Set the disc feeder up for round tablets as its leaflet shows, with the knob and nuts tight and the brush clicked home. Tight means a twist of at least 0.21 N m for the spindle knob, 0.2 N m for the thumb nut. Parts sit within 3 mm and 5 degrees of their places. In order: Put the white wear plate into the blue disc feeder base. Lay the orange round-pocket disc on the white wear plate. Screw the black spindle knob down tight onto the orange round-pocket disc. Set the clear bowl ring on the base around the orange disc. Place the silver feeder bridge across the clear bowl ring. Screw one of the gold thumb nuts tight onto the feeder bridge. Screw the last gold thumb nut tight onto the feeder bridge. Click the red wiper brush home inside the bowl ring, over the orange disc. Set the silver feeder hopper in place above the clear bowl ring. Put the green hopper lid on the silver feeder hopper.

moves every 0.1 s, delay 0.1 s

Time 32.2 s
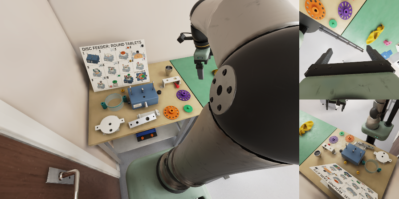C552 R566580361540591511542471586110e529516266

hold
R500502500
R500507500e500507500
R500513500e500514500
R500518500e500519500
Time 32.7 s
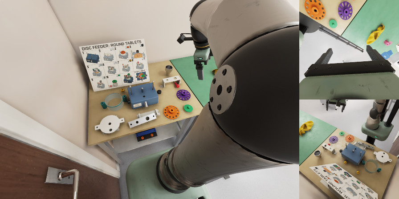C552 R566581361540591511542471586110e529516266

R500523500e500520500
R500525500e500520500
R500522500e500520500
R500520500e500520500
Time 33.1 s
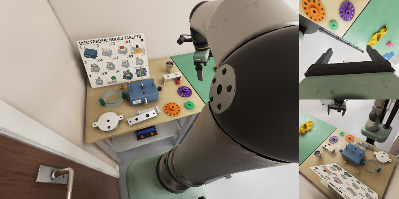C552 R566582361540591511542471586110e529516266

R500520500e500520500
R500520500e500520500
R500520500e500520500
R500519500e500520500
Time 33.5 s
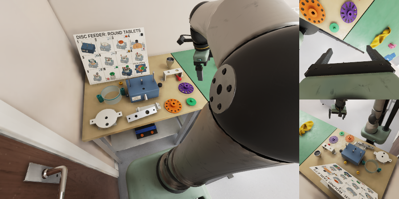C552 R566582361540591511542471586110e529516266

R500519500e500520500
R500519500e500520500
R500520500e500520500
R500519500e500520500
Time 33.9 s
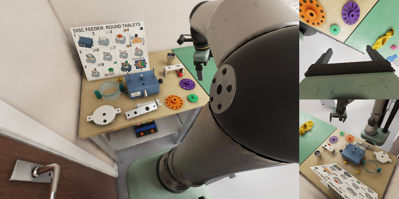C552 R566582361540591511542471586110e529516266

R500518500e500520500
R500514500e500520499
R500508500e500514499
hold
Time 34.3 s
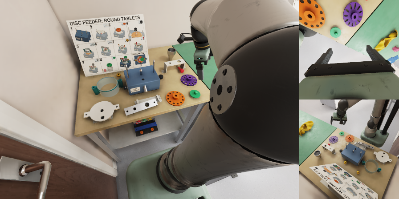C552 R566580361540591511542471586110e529516266

R500501500
hold
hold
hold
R494495498500501501460
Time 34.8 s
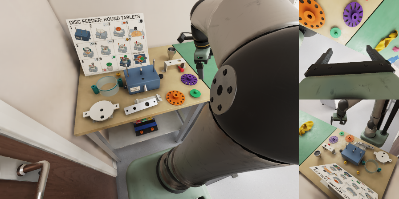C552 R566580361540591511542471586110e529516266

R486491496501503502460
R471491492503509504460
R457494488504517508476
R446500484506527513500
